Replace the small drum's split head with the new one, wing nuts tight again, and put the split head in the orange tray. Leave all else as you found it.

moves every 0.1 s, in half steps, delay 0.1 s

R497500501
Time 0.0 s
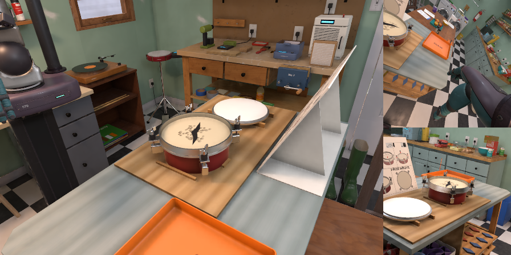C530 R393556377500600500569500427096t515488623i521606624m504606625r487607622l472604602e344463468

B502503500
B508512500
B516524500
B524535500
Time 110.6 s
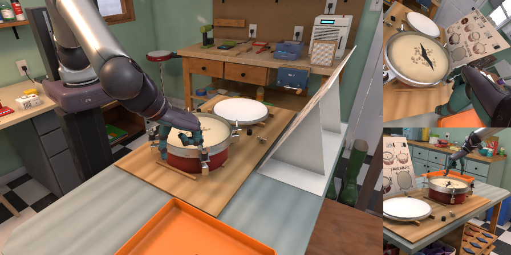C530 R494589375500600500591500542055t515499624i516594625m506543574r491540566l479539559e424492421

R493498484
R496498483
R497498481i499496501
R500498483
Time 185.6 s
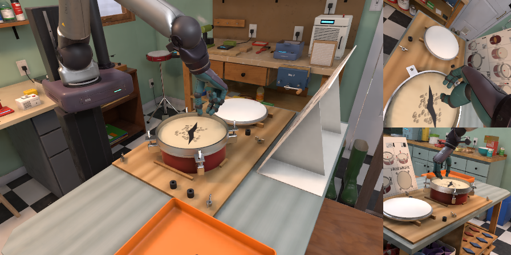C530 R510584419482597482577526559021t515530625i523567625m506565625r490540566l478539559e431481439

R524500559496462509500t499500500i500496500m500498500r500500501l501500500
R516500541498472506500t500502500i500499500m500499500r500501500
R508500523499484504500t501506498i500498499m500497499r500501498l500500498
Rt500498500i500499500m500500501r500500501l500500501
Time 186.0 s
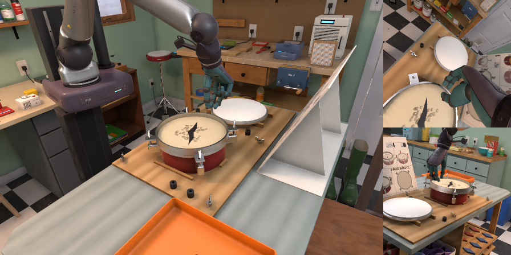C530 R515584429481595476560531574015t515533624i523564625m506563625r490540566l479539559e436484441

R499500504t500496501m500500501r500499501l500500501
hold
hold
hold
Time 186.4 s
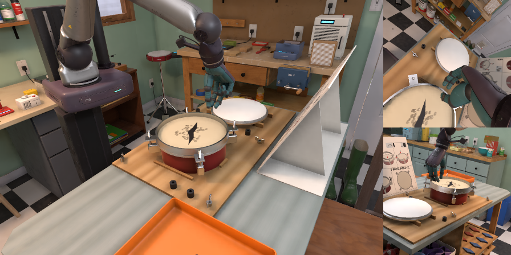C530 R515584430481595475557531576017t515531624i523563625m506563626r490540566l479539560e437484441

R498518499
R498538499
R498548499
R498544499i500499500
R497536501
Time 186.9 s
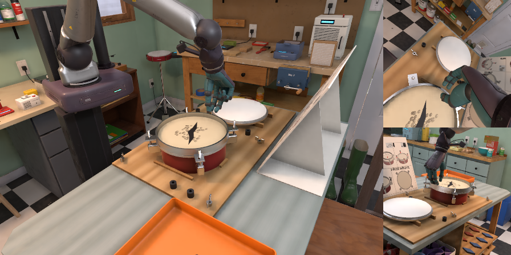C530 R516589430481595475557531576017t515531624i523563625m506563626r490540566l479539560e439486440

R496528500
hold
hold
hold
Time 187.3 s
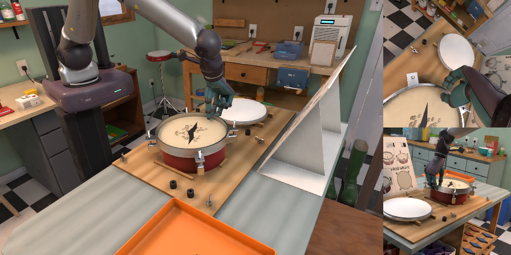C530 R516594430481595475557531576016t515531624i523562625m506563626r490540566l479539560e441488438

Rt500505500i500496501m500494500
hold
Rt500505500i500495500m500494500
Rt500505500i500493499m500494499
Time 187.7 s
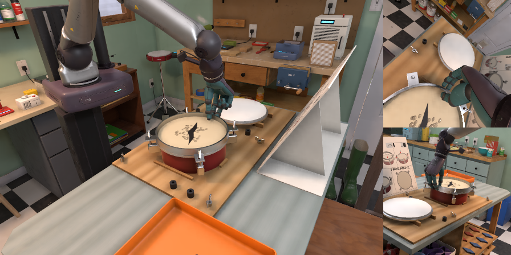C530 R515595430481595475557531576010t515534624i523560626m506558626r490540566l479539560e441488438

Rt500505500i500493500m500494500
Rt500505500i500496500m500499500
Rt500505499i500498499m500498499
Rt501513495i498493497m499493496r500500499l500500499
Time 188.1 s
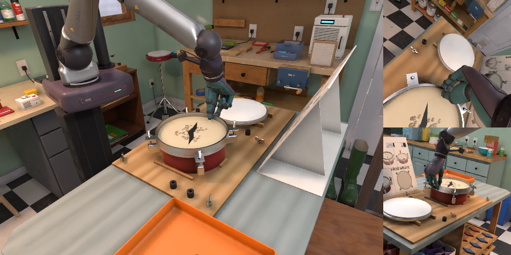C530 R516594430481595475557531576001t515538625i524554627m506554627r490540566l479539560e441488438

Rt503528486i496485493m499485492r500500497l500500497
Rt506541474i494477488m498478486
Rt507543471i495476487m497476484r500500497l501500497
Rr500500497l501501498
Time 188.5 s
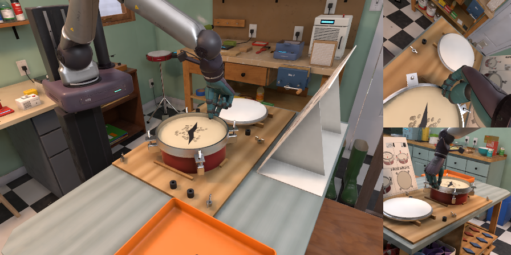C530 R516594430481595475557531576000t516541624i523552625m508553626r490540564l479539557e441488438

Ri495478488r500500497l501501498
R496498499i495478488r500500497l500500498
R496492499497500503500r500500497l500500498
R496484499494500504500
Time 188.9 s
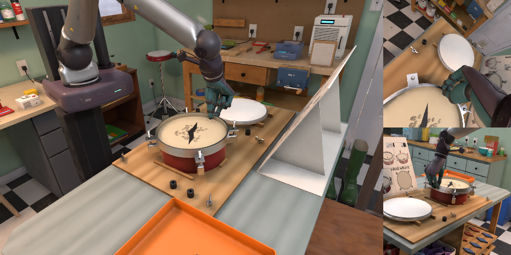C530 R516594430482595476557530576000t515542623i523552625m506553625r490540560l479540555e441488438

R496474500r500501498l500501498
R495464502494500504500
R497458503
R496454500r500501499l500501499
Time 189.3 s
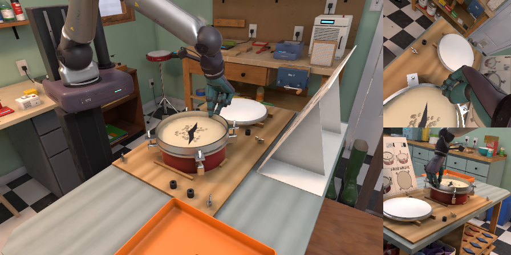C530 R516592430480595474557533576000t515542624i523552625m506553625r490540558l479541552e440487440

R496452500497500503500
R495454502
R495458502497500503500r499501499
R496466500
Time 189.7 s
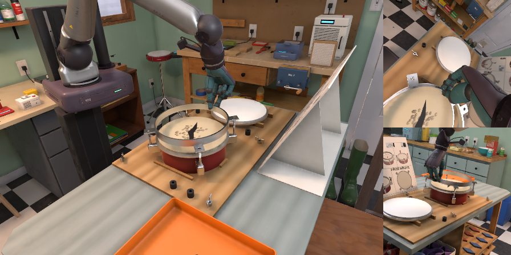C530 R515585430480594473557534575000t515541624i523551625m506553625r490541557l478542551e438484442

hold
R497488501497500503500i495480489r500501499
hold
R497494501
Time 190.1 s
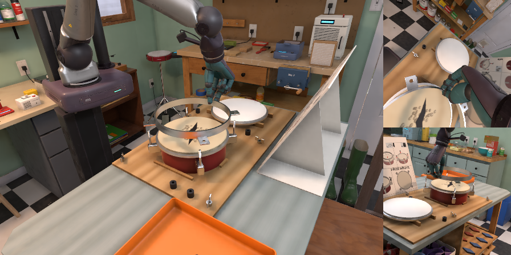C530 R515581430479594473556535575000t514542624i523551625m506553625r490542556l478542551e437483443

hold
R494496498
R479496483497500501500
R458496464
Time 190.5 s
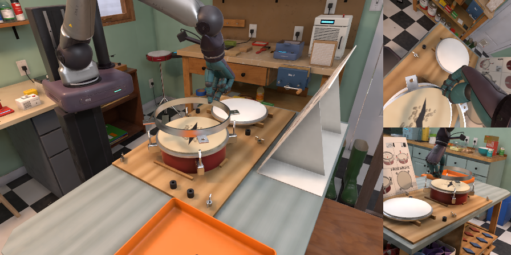C530 R515581430478594472556535575000t514542624i523551625m506553625r490543556l478542551e437483443

R432496438
R413496417498502499500
R402496407
R397494403498504499500
